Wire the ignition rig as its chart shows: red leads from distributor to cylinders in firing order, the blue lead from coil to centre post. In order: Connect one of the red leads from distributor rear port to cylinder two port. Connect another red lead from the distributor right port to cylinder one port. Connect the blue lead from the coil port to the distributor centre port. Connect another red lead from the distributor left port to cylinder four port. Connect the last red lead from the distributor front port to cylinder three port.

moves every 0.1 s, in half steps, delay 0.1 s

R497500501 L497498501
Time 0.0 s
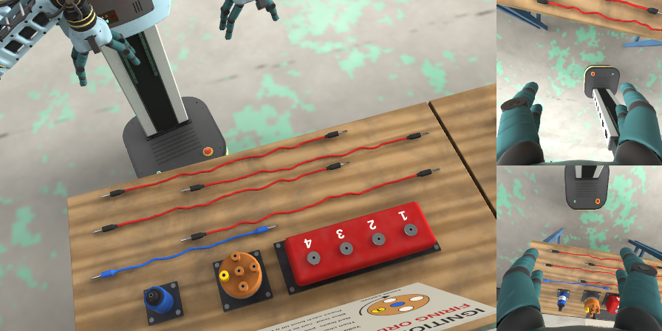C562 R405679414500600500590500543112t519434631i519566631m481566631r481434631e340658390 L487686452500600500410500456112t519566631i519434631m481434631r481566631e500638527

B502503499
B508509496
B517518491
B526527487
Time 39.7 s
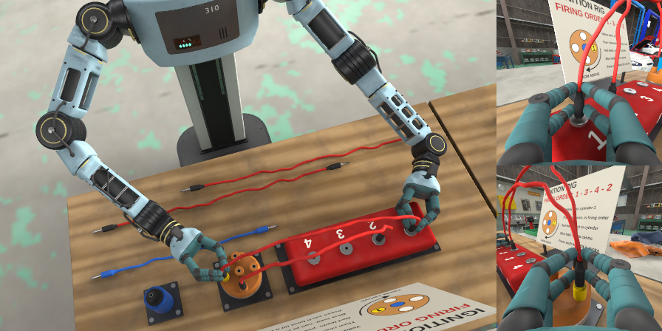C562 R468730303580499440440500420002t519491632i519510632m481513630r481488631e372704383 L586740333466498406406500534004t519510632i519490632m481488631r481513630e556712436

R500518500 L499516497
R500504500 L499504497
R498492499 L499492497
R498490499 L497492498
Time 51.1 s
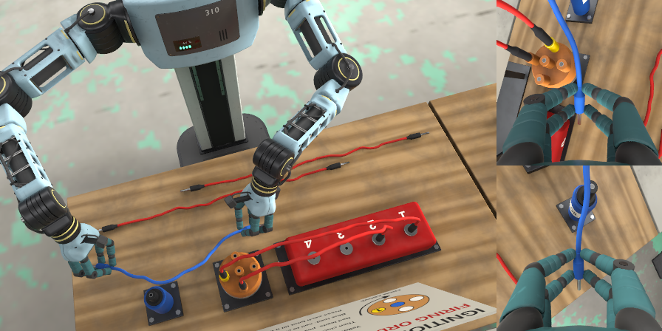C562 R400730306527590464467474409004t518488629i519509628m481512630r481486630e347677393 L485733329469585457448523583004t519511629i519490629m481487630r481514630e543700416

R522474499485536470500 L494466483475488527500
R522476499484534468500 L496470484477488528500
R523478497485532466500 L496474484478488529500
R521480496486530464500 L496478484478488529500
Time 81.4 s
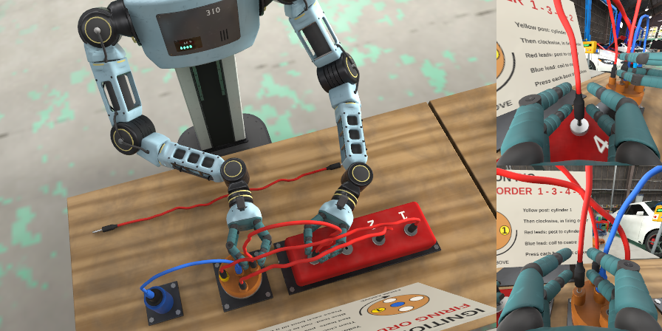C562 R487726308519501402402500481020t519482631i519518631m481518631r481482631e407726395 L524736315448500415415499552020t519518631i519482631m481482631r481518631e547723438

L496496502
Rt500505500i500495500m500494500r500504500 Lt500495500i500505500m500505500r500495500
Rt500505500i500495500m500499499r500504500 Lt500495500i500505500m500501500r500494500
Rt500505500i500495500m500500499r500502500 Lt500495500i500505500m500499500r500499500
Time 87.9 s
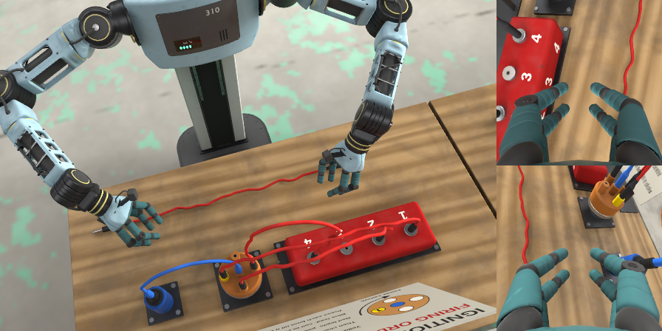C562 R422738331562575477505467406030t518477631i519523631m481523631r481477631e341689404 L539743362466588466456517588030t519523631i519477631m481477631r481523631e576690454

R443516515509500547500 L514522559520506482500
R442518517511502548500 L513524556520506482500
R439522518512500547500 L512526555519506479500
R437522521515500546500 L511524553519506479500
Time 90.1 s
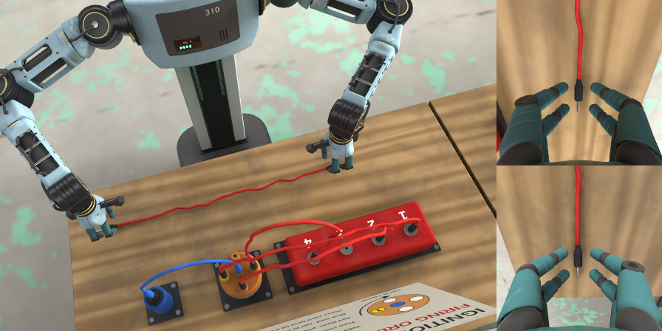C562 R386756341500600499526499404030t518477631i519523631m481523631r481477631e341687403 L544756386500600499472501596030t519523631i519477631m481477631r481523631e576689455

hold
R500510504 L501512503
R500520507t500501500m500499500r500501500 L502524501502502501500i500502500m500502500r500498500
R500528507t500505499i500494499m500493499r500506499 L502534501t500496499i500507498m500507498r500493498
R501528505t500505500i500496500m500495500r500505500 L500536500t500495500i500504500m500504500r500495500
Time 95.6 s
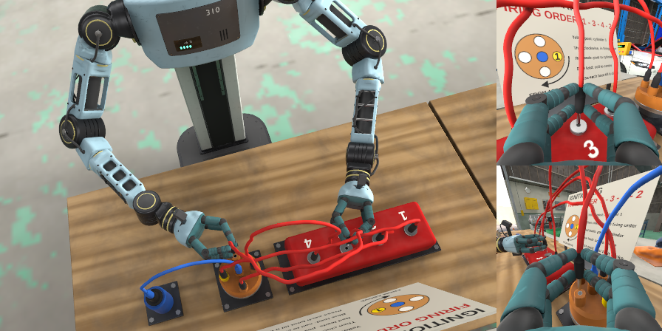C562 R474723315589500455455500411004t518490629i519510629m481513631r481487630e373723397 L545733323478499402402499522004t519513629i519492629m481487630r481514630e565713451

hold
hold
R498496503
L497496501
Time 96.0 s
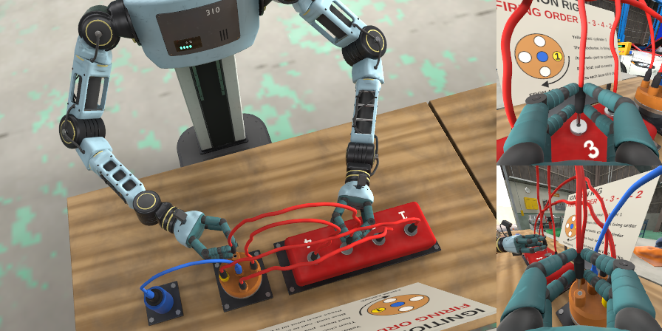C562 R474723315589500455455500411004t518490630i519510629m481513631r481487630e373723397 L545733323478499402402499522004t519513629i519492629m481487630r481514630e565713451

hold
hold
hold
hold
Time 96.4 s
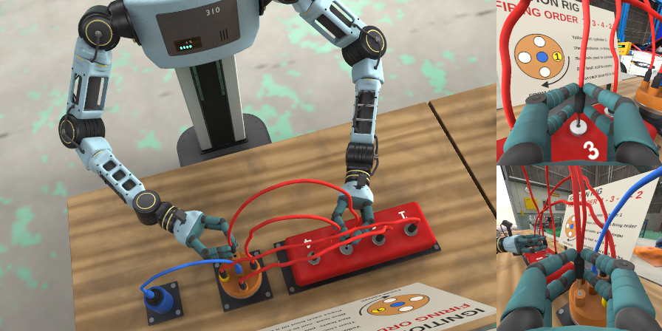C562 R474723315589500455455500411004t518490630i519510629m481513631r481487630e373722397 L545733323478499402402499522004t519513629i519492629m481487630r481514630e565713451

hold
hold
hold
hold
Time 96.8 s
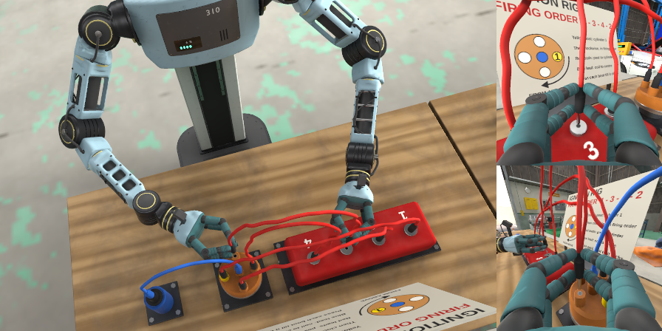C562 R474723315589500455455500411004t518490630i519510629m481513631r481487630e373722397 L545733323478499402402499522004t519513629i519492629m481487630r481514630e565713451

hold
hold
hold
hold
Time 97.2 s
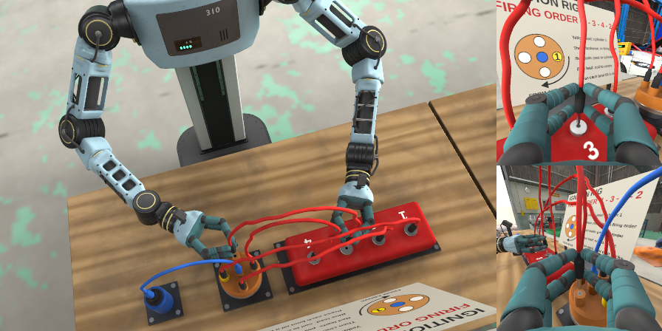C562 R474723315589500455455500411004t518490630i519510629m481513631r481487630e373722397 L545733323478499402402499522004t519513629i519492629m481487630r481514630e565713451

hold
hold
hold
hold
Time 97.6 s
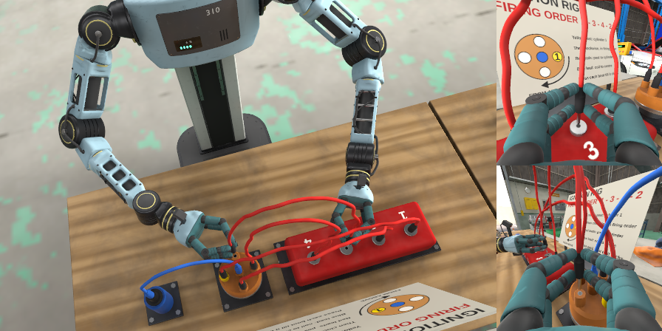C562 R474723315589500455455500411004t518490630i519510629m481513631r481487630e373722397 L545733323478499402402499522004t519513629i519492629m481487630r481514630e565713451

R499500502 L499500502
R500502500 L499502497502500501500
R501506498502500501500 L499504495502500504500
R501508498 L499506495
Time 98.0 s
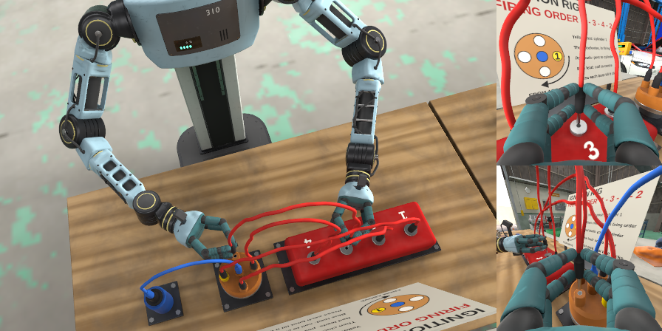C562 R474724315589500455455500411004t518490630i519509629m481513631r481487630e373723397 L545733323478500402402499522004t519513629i519492629m481487630r481514630e565712450

R501510498e506500494 L498508499
R500512500e505502499 L500508500
R499512502 L501508503
R499512502 L502510501
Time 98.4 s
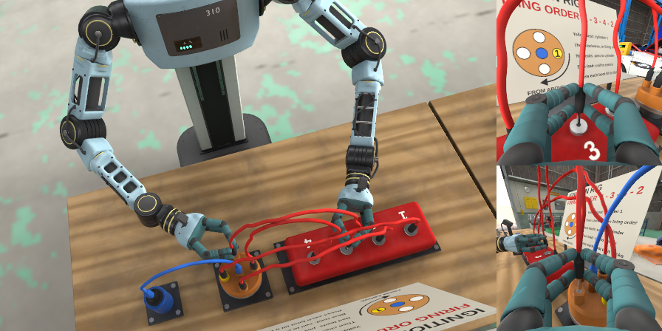C562 R474726314589501455455500411004t518490630i519509629m481513631r481487630e374723397 L545735322478500402403497522004t519513629i519492629m481487630r481514630e564712449

R499512502 L501510503
R500512500 L499510502
R500512500 L499512502
R500510500 L500514500r500484493
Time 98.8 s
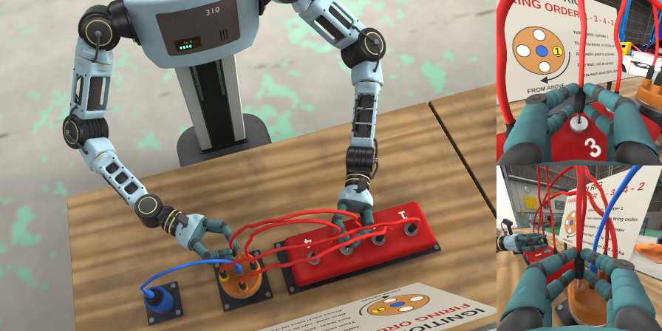C562 R474728314589501455455500411004t518490630i519510629m481513631r481487630e375724398 L545737322478500402403497522004t519513629i519492629m481488630r481514630e564713448

R499510502i500488495 L500510500t500492497
hold
L502504501
hold
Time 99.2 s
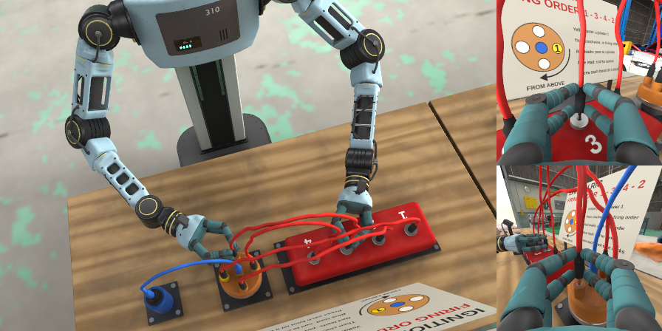C562 R474729315589500455455500411003t518490630i519509629m481513631r481487630e376725398 L545738322478500402403497522004t519512629i519492629m481488630r481514630e563713448

hold
Lr500483493
R500500500
hold
hold
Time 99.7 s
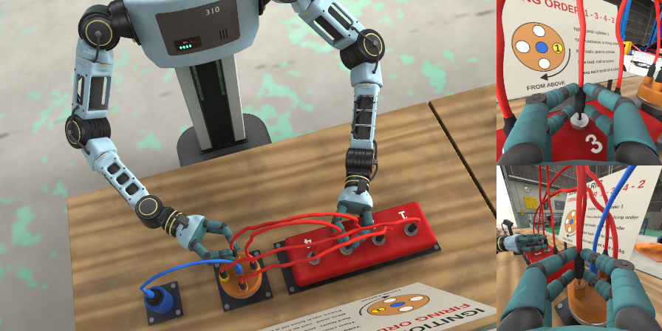C562 R474729315589500455455500411003t518490630i519509629m481513631r481487630e376725398 L545738322478500402403497522004t519512629i519492629m481488630r481514630e563713448

hold
Lm500515494
Ri500489495m500484493r500516493 Lt500493497i500511495m500513494r500484493
Rt500502499i500496498m500491496r500509496 Lt500497500i500503499m500506498r500491497
Rt500495501i500505502m500501500r500499500 Lt500503501i500494501m500498500r500500499
Rt500493501i500508502m500505500r500496500 Lt500505501i500490502m500494501r500503500
Rt500492501i500509502m500505500r500496500 Lt500506501i500490502m500494501r500503500
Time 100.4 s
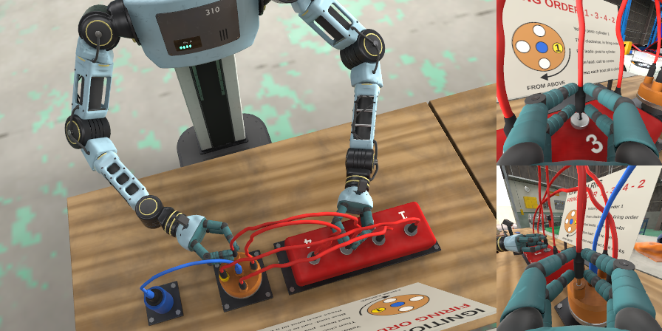C562 R474729314589501455455500411007t518487630i519511630m481514631r481485631e376725398 L545738322478500402402497522008t519513630i519489629m481487630r481516631e563713448

Rt500495501m500505500r500496500 Lt500504501m500495501r500503501
R501490503t500498500i500503500m500502500 L497492501i500497501
R503478502i500501500r500499500 L494480499498500496500m500499500r500501500
R504472500 L492476498499500495500r500499500
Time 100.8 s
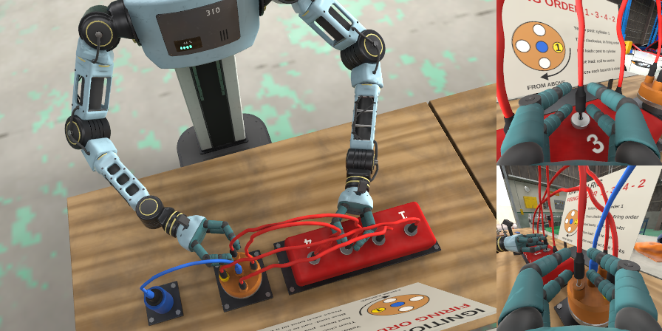C562 R474728314589501455455500411021t518481631i519518631m481519631r481481631e375724398 L545738321478500402402498522021t519518631i519481631m481482631r481519631e563713448

R504478500 L494480499r500499500
hold
hold
Rt500504500i500496500m500495500r500504500 L499498502t500495500i500506500m500505500r500495500
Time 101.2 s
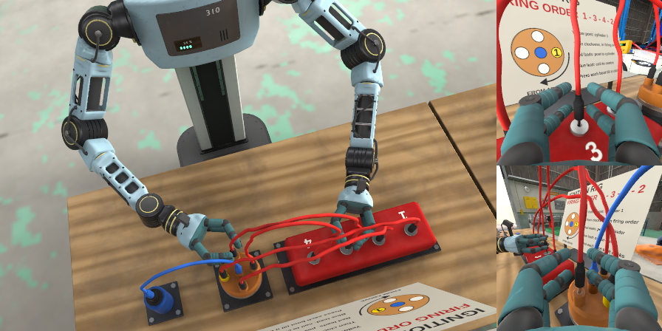C562 R475726314589501455455500411020t518482631i519518631m481519631r481481631e375723397 L545736321478500402402500522021t519519631i519481631m481482631r481518631e564713448

hold
Ri500496500 Lt500495500i500506500r500495500
Rt500504500i500496500m500495500r500504500 Lt500495500i500506500m500505500r500495500
Rt500504500i500496500m500498500r500504500 Lt500495500i500506500m500499500r500500499
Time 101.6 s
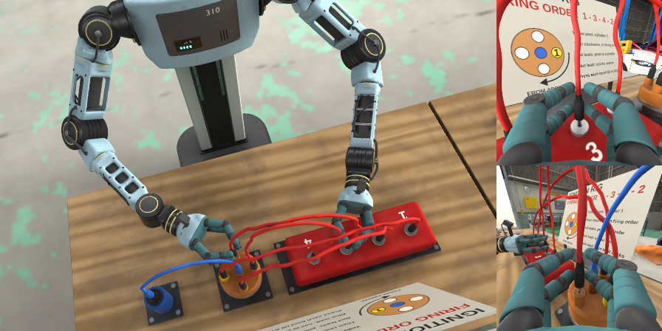C562 R475726314589501455455500411012t518486631i519514631m481514631r481485631e375723396 L545736321478500402402500522009t519513631i519488631m481485631r481514632e564713448

Ri500496500m500501500r500499500 Lt500495500i500506500m500499500
Rt500504500i500496500m500501499r500499500 Lt500495500i500506499r500500499
Rt500504500i500496500 Lt500494500i500507499
Ri500496500m500499500 Lt500493499i500503499
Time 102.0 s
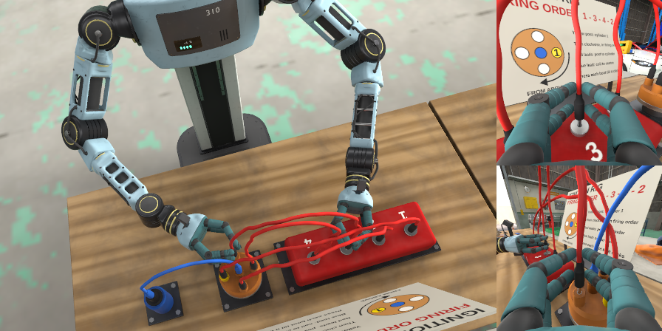C562 R475726314589501455455500411005t518490631i519511631m481515631r481484631e375723396 L545736321478500402402500522004t519510632i519490632m481484631r481516631e564713448

Rt500504500i500495500m500500501 Lt500494497i500510496m500508498r500493498
Rt500505500i500494500 Lt500484491i500526486m500523489r500478490
Rt500506500i500493500 Lt500476485i500538475m500535479r500466480
R499502502t500506497i500491496m500492497r500507498 L499502502t500473483i500541470m500537475r500463476
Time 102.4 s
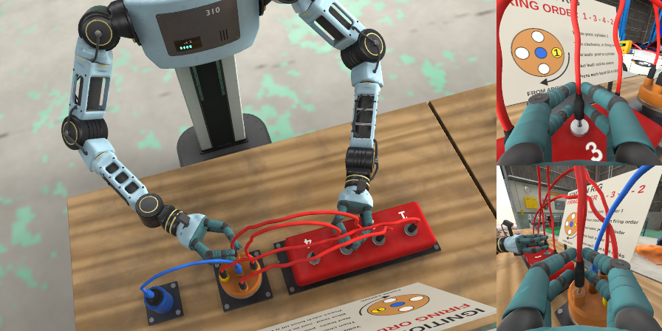C562 R475726314589501455455500411003t518490632i519510633m481516632r481484631e375723397 L545736321478500402402500522002t519508632i519490632m481487631r481513631e564713448

R499508502t500517491i500475486m500476489r500523490 L499508502m500536476
R499516502t500526484i500463474m500464478r500535480 L499516502i500540471
R499526502t500528482i500460470m500462474r500537475 L499524502
R500532500i500461471m500462475r500536476 L500530500
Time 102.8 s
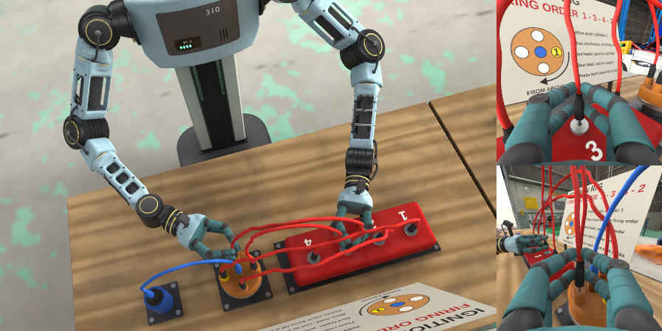C562 R475727314589500455455500411001t518491632i519509632m481513631r481488630e375724397 L544737321478499402402500522001t519508631i519491632m481488631r481513631e563713448

R499534502 L502532501
R499536502 L501536503
R498534499501500503500 L500536500
R498528499 L500530500
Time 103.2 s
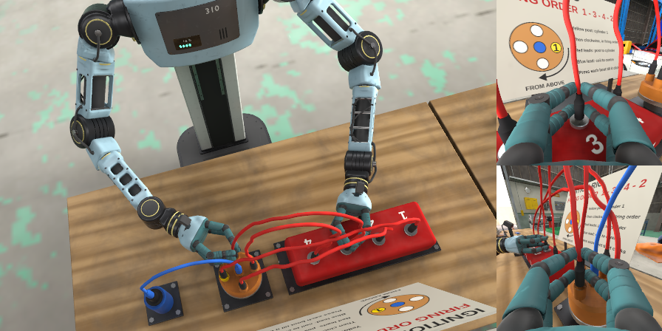C562 R475731314589499455455500411001t518492631i519508632m481513631r481488630e379726399 L544740321478499402402500522001t519508631i519491632m481488631r481513631e562713446

hold
R498516499m500462474 L500514500
R498502499 L502502501
R498494499 L502494501
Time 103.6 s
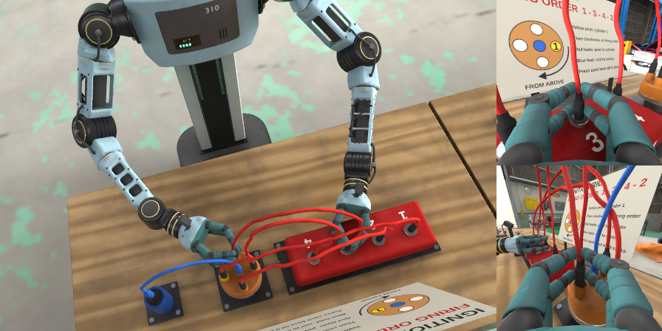C562 R475731314589499455455500411001t518492631i519508632m481513631r481488630e379727399 L544741321478499402402500522001t519508631i519491632m481488631r481513631e561714446

R498494499
L501494503
hold
hold
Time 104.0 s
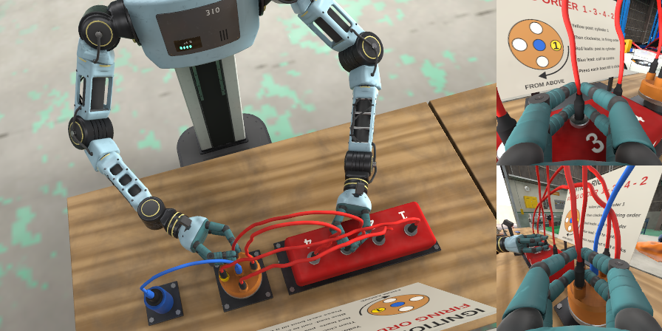C562 R475730314589501455455500411001t518491631i519508632m481513631r481488630e377726398 L544740321478500402402500522001t519508631i519491632m481488631r481513631e562714447

hold
Rt500525485i500464474m500465477r500534478 Lt500476485i500537473m500533478r500466478
Rt500514492i500478487m500478488r500521489 Lt500487492i500523486m500521489r500479489
Rt500498498i500500497m500497497r500503498 Lt500503498i500501497m500503498r500497498
Rt500491500i500509500m500505500r500495501 Lt500510500i500491499m500494500r500505500
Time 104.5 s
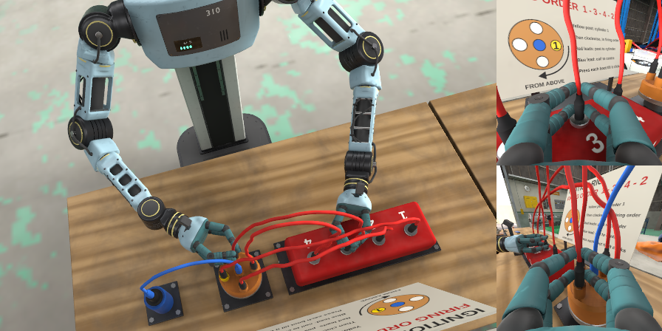C562 R475730314589501455455500411001t518491631i519509632m481513631r481487631e377726399 L545740321478500402402499522002t519509631i519491632m481488631r481513631e562714447

Rt500490500i500511499m500506500r500494500 Lt500510501i500490500m500494501r500505501
Rt500491500i500511500m500506500 Lt500509501i500489500m500494501r500504501
Rt500497500i500505500m500503500r500497500 Lt500503500i500495500
Ri500501500m500501500r500499500 Li500499500m500499500r500501500
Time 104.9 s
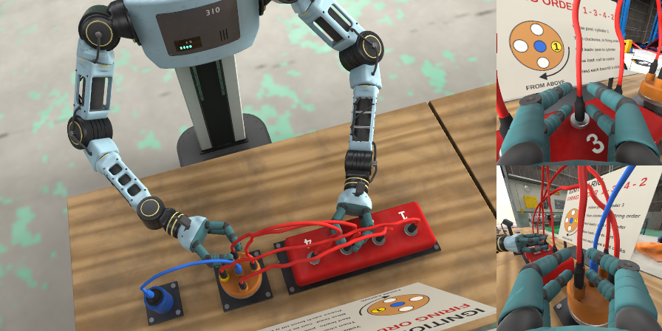C562 R475730314589501455455500411022t518481631i519519631m481519631r481481631e377725398 L545740321478500402402500522023t519519631i519481631m481482631r481518631e562713447

R490494506501498503500m500499500r500501500 L500498507t500499500
R469482517505496507500t500501500 L502494520505500499500r500499499
R451468529510490515500 L506488534509500496500r500499500
R438456538511484520500 L508480542512500495500
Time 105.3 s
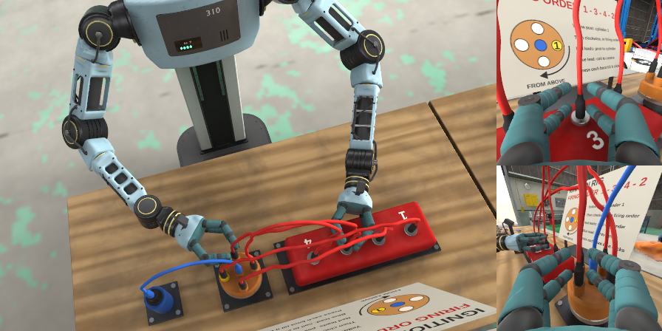C562 R471728316590505457457500410021t518482631i519519631m481518631r481482631e370721397 L545739323478503402402500522021t519518631i519481631m481481631r481518631e564713450

R436452542513480526500e405396477 L508478546513500494500
R438454543510484527500e414392485 L507476543513500494500
R447460543508490526500t500497500i500502500m500503500r500497500e429402495 L506476545515500495500
R459468539506498522500 L506474545515500495500
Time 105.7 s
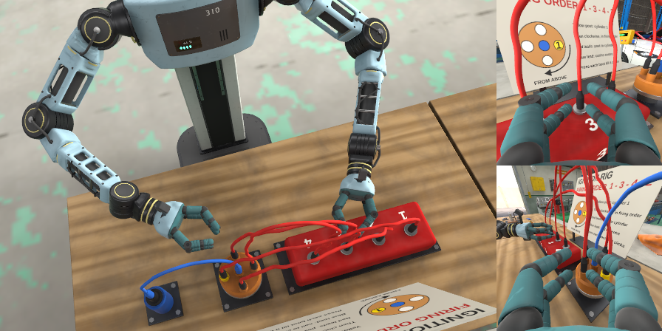C562 R461721323591521466465500406021t518481631i519519631m481518631r481482631e354704395 L547736331479512403402501521021t519518631i519481631m481481631r481518631e568711458

R471476534504504516500t500494500i500505500m500506500r500494500 L504472549515502497500t500503500i500497500m500497500r500504500
R479482527504508514500t500496500 L503468550515502497500
R484486523504508509500t500494500i500507500m500506500r500494500 L501468554517502498500t500507500i500493500m500493500r500507500
R486488520503508506500i500505500 L496468555519500499500
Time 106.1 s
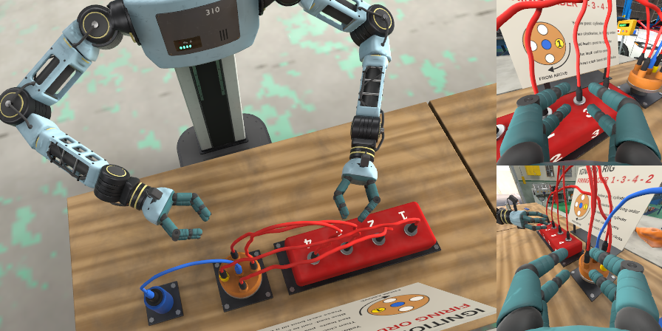C562 R457718327588529463462499408030t518476631i519523631m481523631r481477631e349695395 L548732338479520404402501522025t519521631i519479631m481479631r481521631e571708465

R488490521503506506500t500494500i500506500m500506500r500494500 L494470554520500498500t500508500i500492500m500492500r500508500
R489490519503506506500 L491472551520500498500t500505500
R488490521503506506500t500494500i500506500m500507500r500493500 L493474547518500497500t500507500i500492500m500492500r500508500
R486486524505506507500t500496500m500505500r500495500 L494478543515500497500
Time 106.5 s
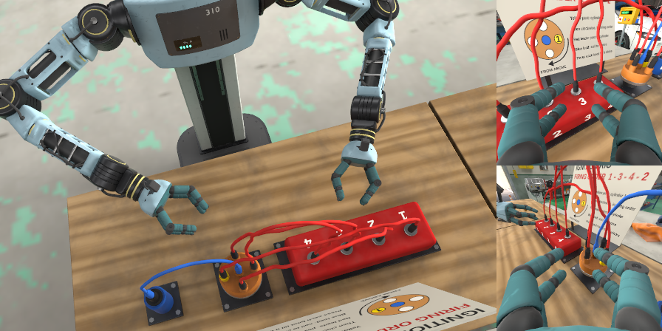C562 R454716331585534460458499409043t518470631i519529631m481529631r481471631e345688397 L547727348479532408402500522042t519529631i519471631m481471631r481529631e575701473

R484486523504506509500 L496484535511500497500i500496500m500496500
R488490516503504506500 L497488521
hold
hold
